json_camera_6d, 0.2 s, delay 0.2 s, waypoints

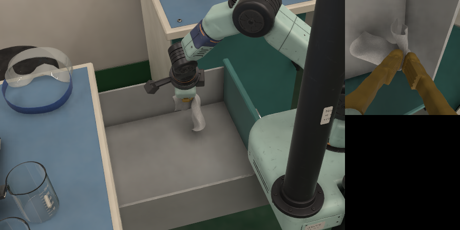R 36 -56 1122, 7 28 96, -3 -96 28, 2. Camera 889, -7 -70 -71
{"arm": {"position": [0.036, -0.056, 1.122], "rotation": [-0.997, 0.044, 0.056, -0.027, -0.959, 0.284], "gripper": 0.002}}

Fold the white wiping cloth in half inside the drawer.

{"arm": {"position": [0.027, -0.043, 1.121], "rotation": [-0.998, 0.042, 0.055, -0.026, -0.965, 0.260], "gripper": 0.005}}
